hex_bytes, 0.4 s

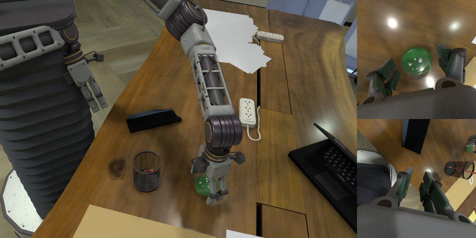R -208 588 672, 39 90 -19, 35 -34 -87, 28. L 149 687 451, -1 100 1, 38 1 -92, 96. Camera 717, 6 69 72, 100 -9 0

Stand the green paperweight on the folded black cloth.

800800800800800800C05800800800800800800777
